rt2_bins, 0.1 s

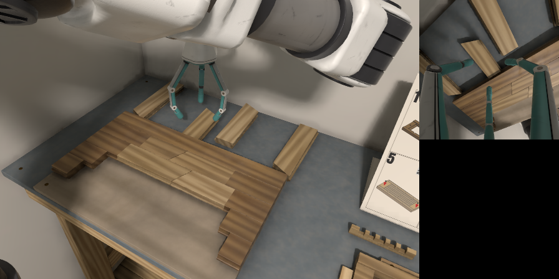R 526 -242 84, -1 0 -100, -100 -5 1, 88, tips 0 -50 199, 43 25 200, -44 25 200. Base. Camera -146 -335 563, 76 7 -65, 12 -99 3

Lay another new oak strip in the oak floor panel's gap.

0 132 129 126 128 128 129 127 128 128 128 128 128 128 128 128 128 128 128 128
